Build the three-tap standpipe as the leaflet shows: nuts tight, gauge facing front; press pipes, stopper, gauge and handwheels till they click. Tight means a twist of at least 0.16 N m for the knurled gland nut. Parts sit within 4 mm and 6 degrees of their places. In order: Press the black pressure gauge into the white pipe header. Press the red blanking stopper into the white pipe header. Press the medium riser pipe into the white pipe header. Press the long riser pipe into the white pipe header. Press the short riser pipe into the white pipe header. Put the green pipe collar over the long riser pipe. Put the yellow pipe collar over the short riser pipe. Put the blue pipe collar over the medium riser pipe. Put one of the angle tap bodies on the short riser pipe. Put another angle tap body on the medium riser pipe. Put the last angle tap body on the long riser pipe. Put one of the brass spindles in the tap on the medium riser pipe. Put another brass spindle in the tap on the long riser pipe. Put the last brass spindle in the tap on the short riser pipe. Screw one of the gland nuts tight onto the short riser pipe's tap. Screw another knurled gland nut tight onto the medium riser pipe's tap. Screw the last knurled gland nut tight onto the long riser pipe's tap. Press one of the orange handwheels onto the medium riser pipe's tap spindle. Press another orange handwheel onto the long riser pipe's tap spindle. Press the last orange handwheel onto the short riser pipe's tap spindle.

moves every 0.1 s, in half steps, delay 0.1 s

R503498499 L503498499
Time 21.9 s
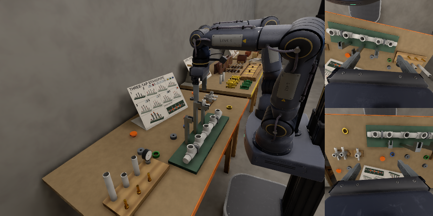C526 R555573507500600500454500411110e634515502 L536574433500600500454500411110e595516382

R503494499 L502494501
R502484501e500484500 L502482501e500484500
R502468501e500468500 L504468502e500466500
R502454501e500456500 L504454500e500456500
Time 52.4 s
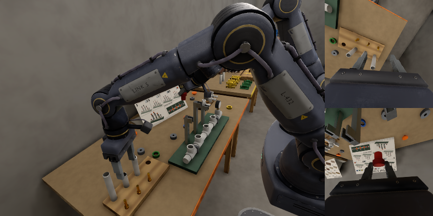C526 R518582461456567560419500441034e606494431 L464596354500600500473500404068e533505336

R507536390500492500500
R513546395496494498500
R515554401495494497500
R514570407495494496500
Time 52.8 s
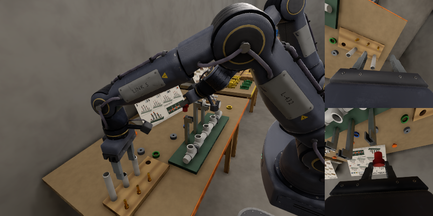C526 R519588438453567557422500437034e602495420 L464596354500600500473500404068e533505336

R511584419495494496500
R509600436
R509602455
R507592477498498499500e452552461
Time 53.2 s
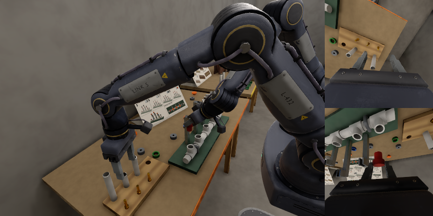C526 R520605421453570554425500434034e593503408 L464596354500600500473500404068e533505336

R504568491e463542480
R504536502
hold
hold
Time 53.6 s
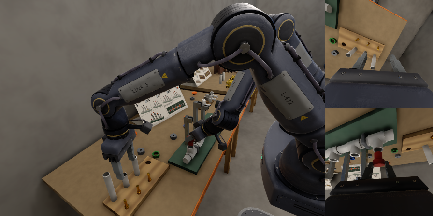C526 R521620418453571553425500434034e586511402 L464596354500600500473500404068e534505336

hold
R503500499
R502504501
R500508500498500499500
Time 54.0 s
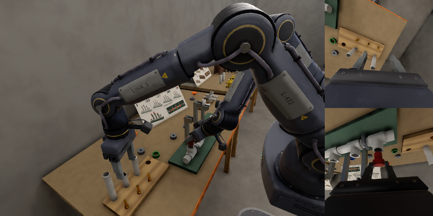C526 R521621418453571553425500434034e586511402 L464596354500600500473500404068e534505336

R500510500
R500510500
R502510501
R502510501
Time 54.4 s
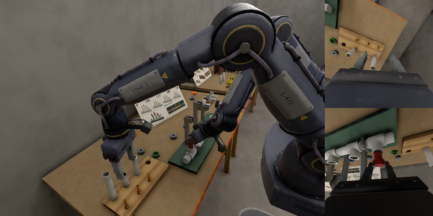C526 R520623418454571552425500434034e584513402 L464596354500600500473500404068e534505336

R503510499
R503510499
R503510499
R502510501
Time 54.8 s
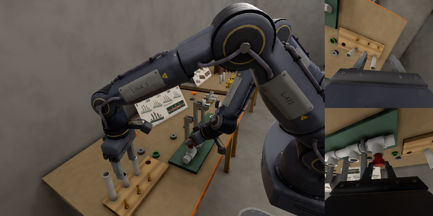C526 R521625418454571553425500434034e583514401 L464596354500600500473500404068e534505336

R502510501
R502510501
R502510501
R502510501
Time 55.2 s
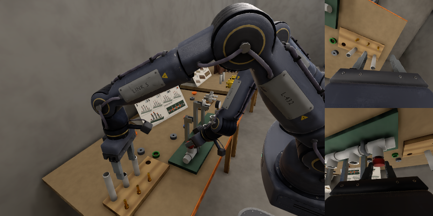C526 R521628418454571552425500434034e582516400 L464596354500600500473500404068e534505336

R502510501
R502510501
R502514501
R502518501
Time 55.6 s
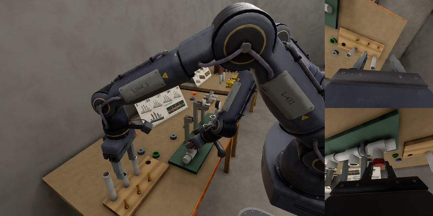C526 R521629418453571553425500434034e581517399 L464596354500600500473500404068e533505336

R502500501
hold
hold
hold
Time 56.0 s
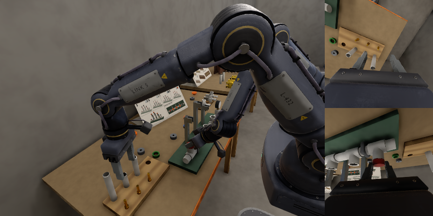C526 R521629418454571553425500434034e581517399 L464597354500600500473500404068e533506336

hold
hold
R500500500500500500518
hold
hold
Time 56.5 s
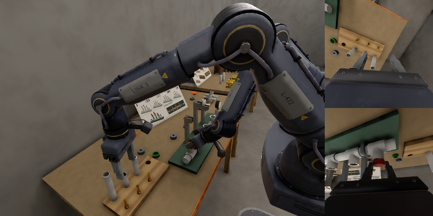C526 R521629418454571553425500434034e581517399 L464596354500600500473500404068e533505336

hold
hold
hold
hold
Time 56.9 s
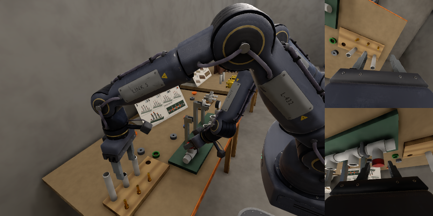C526 R520629418454571553425500434052e581518399 L464596354500600500473500404068e533505336

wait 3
R504498502
hold
R504498502
hold
hold
R504472502498500499500 L499494524500500500481
R510446507 L497492552
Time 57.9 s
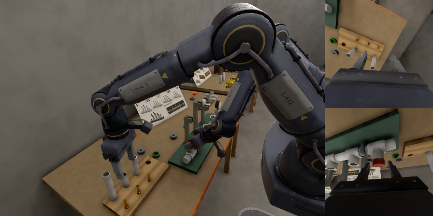C526 R521629418454571553425500434052e581517399 L464596354500600500473500404068e534505336

R532434527493504496500 L493492581500502500500
R556440550489506490500 L490496593500504500500
R572450567484508488500 L486510600500508500500
R578460572483510485500 L484524597499510502500
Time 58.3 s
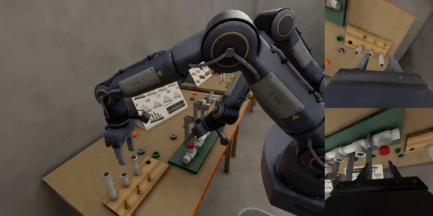C526 R526618423457575550424500435052e589506409 L462595368501600500472500404050e531508343

R578466576483510485500 L484542592
R576470577481506484500 L486552582502504501500
R575474583479504483500 L491566573502500501500
R570476588479504483500 L496570563
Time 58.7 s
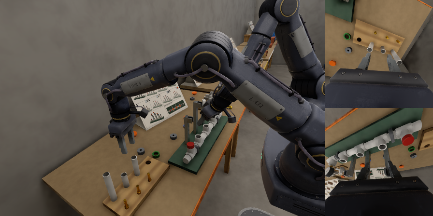C526 R541610438468585542420500439052e602496427 L459603387501600500468500405049e525518354

R562478593478504485500 L501566538
R554480593478504485500 L502552514502498501500
R554482593479502483500 L502530501
R554484589481502484500 L501510498
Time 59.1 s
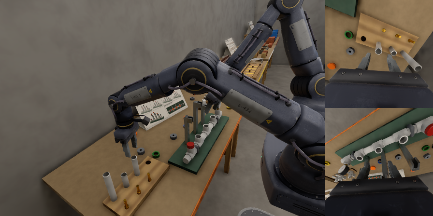C526 R554606457478593529419499442052e619492447 L458617396501600500469500405049e521526361

R560482592480500486500
R559482589482500487500 L503498499
R560484587484500488500
R560484587484498488500
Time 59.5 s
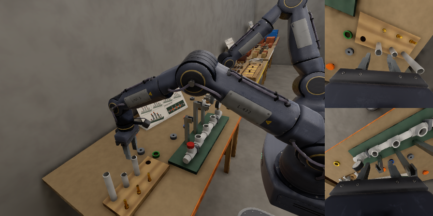C526 R566602475488598515418499443052e631493457 L458618395500600500469501405049e521527361

R562484588486498488500
R561484590489498490500
R560486587491500491500
R562488591492500494500
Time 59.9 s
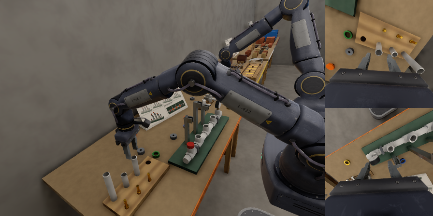C526 R578599493496600505419499442052e638495462 L458618396500600500469501405049e521527361

R564488592494500495500
R562488586
R551490569
R539494552
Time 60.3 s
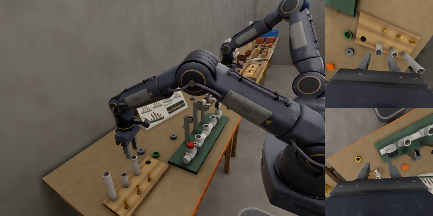C526 R591597512499600500419499442052e641497467 L458618396500600500469501405049e521527361

R520496528
R509498509
hold
hold
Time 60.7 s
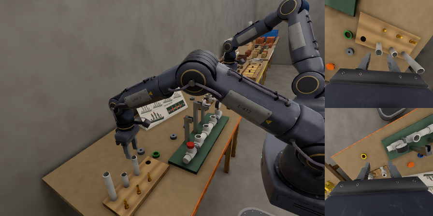C526 R596596519500600500419500442052e642498468 L458618396500600500469500405049e521527361

R499498497500500500500
hold
L503510499
L503530499
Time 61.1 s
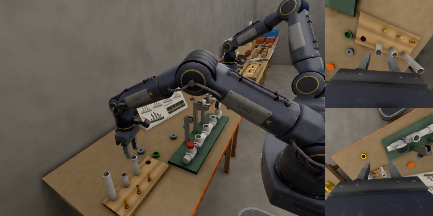C526 R596596519500600500419500442052e642498468 L458618396500600500469501405049e521527361

L504550497
L503560499
L503554499
L503544499
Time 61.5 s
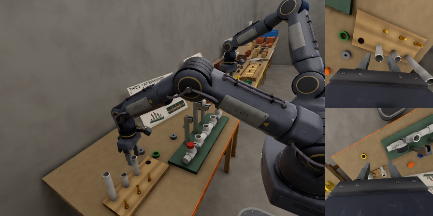C526 R596596519500600500419500442052e642498468 L458629396501600500469500405049e519531362

L502528496
hold
L501500498
L503498499500500500465
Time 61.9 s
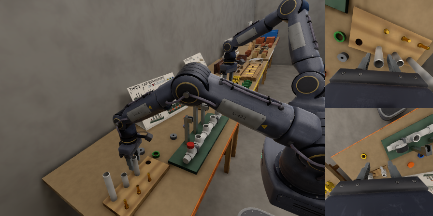C526 R596596519500600500419500442052e642498468 L458634396500600500469501405049e517535363

hold
hold
hold
hold
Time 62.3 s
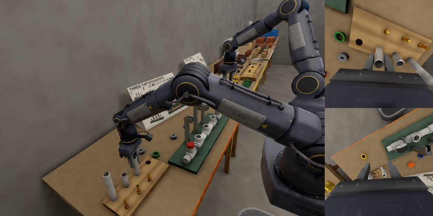C526 R596596519500600500419500442052e642498468 L458634396500600500469500405024e517535363

hold
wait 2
L503472499
L509444500
L531424513
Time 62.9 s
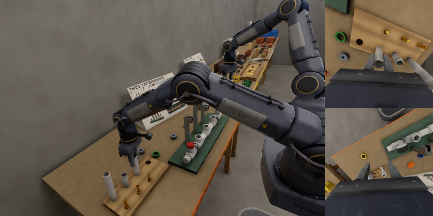C526 R595596519500600500419500442052e642498468 L458630396500600500469500405024e518534363

L557426525
L579430539
L590440544
L595448547498498499500
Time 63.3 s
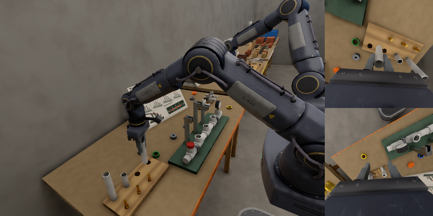C526 R596596519500600500419500442052e642498468 L471616402500600500469500405024e526520362

L598452546
L601456545500500500500
L601460543
L604464542501504498500
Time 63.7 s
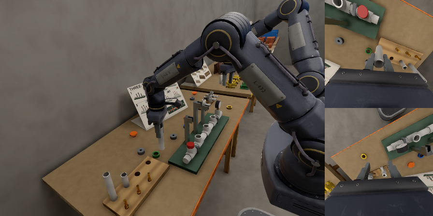C526 R596596519500600500419500442052e642498468 L491607412500600500469500405024e537508364

L601470539501506498500
L605474540500506500500
L608478539500508500500
L604486542
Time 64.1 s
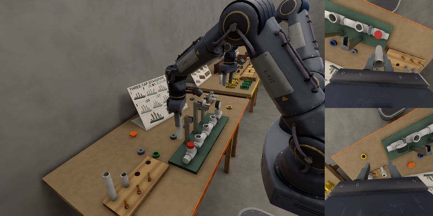C526 R596596519500600500419500442052e642498468 L512601420499600500466500406024e548500365

L599496548
L585516557499496497500
L569536563500492500500
L539550544500492500500
